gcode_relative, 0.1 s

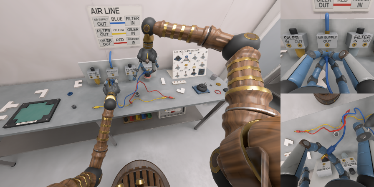R 698 -159 270, 0 0 -100, 85 53 0, 11, tips 0 -15 161, 116 0 177, 1 15 161, -126 0 173. L 794 120 141, 99 0 -12, 8 -71 70, 11, tips 0 13 178, 16 0 179, 0 -17 178, -15 0 178. Base. Camera 116 -15 671, 68 -11 -73, -17 -99 0

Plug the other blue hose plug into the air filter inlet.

T1 G91 G1 X0.0 Y0.0 Z0.0 A0.0 B0.0 C0.0 S0.0
T2 G91 G1 X0.0 Y0.0 Z0.0 A0.0 B0.0 C0.0 S0.1
